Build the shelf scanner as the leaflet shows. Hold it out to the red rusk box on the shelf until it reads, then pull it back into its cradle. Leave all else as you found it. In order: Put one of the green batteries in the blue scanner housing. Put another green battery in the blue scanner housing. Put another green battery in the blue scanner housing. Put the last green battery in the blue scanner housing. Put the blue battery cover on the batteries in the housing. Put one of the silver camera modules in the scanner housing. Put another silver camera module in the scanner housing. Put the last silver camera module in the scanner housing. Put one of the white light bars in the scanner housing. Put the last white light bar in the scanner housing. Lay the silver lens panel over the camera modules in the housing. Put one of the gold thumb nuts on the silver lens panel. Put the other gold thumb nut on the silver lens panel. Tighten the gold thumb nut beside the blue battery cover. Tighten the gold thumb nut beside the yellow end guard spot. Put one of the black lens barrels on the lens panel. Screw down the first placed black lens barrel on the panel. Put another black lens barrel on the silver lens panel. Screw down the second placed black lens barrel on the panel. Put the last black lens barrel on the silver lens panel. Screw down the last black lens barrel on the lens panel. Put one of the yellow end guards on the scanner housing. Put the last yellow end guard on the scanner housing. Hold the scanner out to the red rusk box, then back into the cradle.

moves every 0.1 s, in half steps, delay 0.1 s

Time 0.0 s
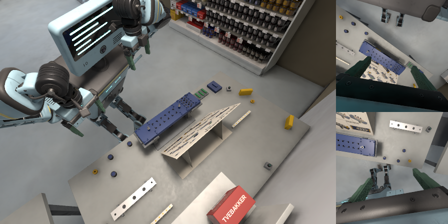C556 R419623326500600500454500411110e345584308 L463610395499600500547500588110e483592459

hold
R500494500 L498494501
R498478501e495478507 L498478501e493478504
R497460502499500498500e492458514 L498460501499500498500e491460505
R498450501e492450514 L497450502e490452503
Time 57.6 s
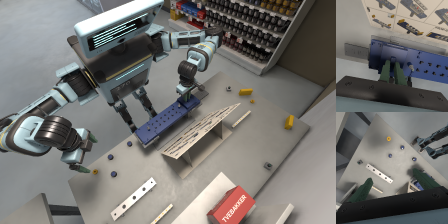C556 R413647300500600500498500600110e342619312 L516678391500600500423500436013e556625456

hold
L499520502
L499524502
L500530500
L500532500
L499520502
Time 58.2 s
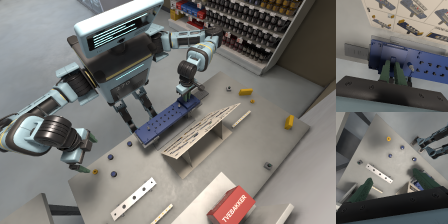C556 R413647300500600500498500600110e342619312 L516678391501600500423500436013e556625456

L499510502
L499508502
L499506502
hold
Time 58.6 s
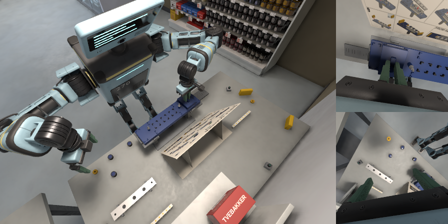C556 R413647300500600500498500600110e342619312 L516678391501600500423500436013e556625456

hold
R500500500500500500460 L499506502502500501533
R500500500500500500460
R500500500500500500460
R500500500500500500460
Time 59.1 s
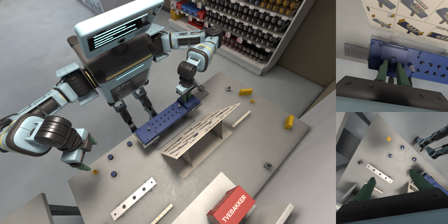C556 R413647300500600500498500600086e342619312 L515679391501600500423501436030e556625456

hold
hold
hold
hold
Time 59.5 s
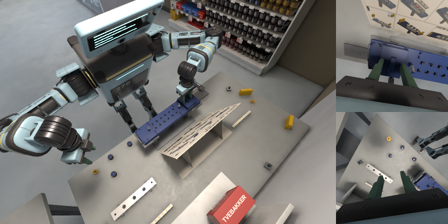C556 R413647300500600500498500600046e342619312 L515679391500600500423501436046e556625456

R500502484500498500500 L500488500
R500504456500496500500 L500462500
R498518426500492500500 L527450496495502496500
R496542404500490500500 L574456491488502493500e502482548
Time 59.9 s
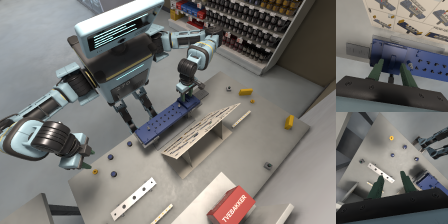C556 R413647294500600500495500600046e343620312 L516674391501600500423500436046e556624456

R497564397500488500500 L609470491483502489500
R499578401497486500500 L620480493482504488500
R498588408497486500500 L617488493482504488500
R497594412498488499500 L616488492483502486500
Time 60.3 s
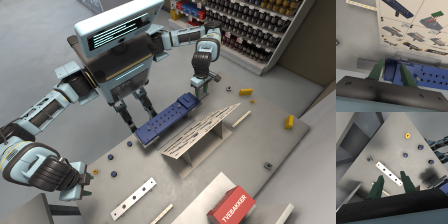C556 R412661272500600501486499599046e347623310 L539668389508599487421499438046e557622468

R497598415498488499500 L617490490483502486500
R497598415498488499500e540524486 L617490490481504485500
R499598416497488500500 L617490490481504485500
R499598416497488500500 L616490492481502485500e497504523
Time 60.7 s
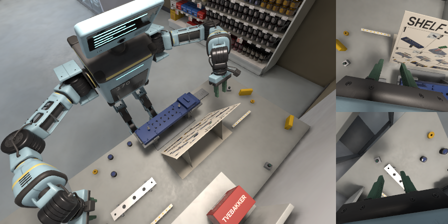C556 R412682254500600501477499597046e355629307 L564665388518595474420499440046e557625477

R498596423497488500500 L616490492480502486500
R500590438498490499500 L617490490480504486500
R500576459 L611496491483504486500
R501556480497498500500 L601494490485502487500
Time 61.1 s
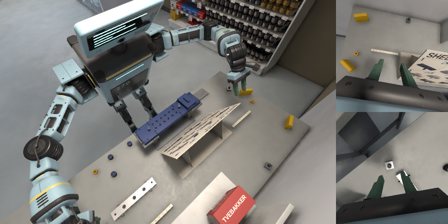C556 R411701239500600501470499595046e370637304 L590663386527588461418499442046e556627481

R501534493 L582496492486502489500
L558496493489502491500
R501502498500500500500 L535500495494500495500
hold
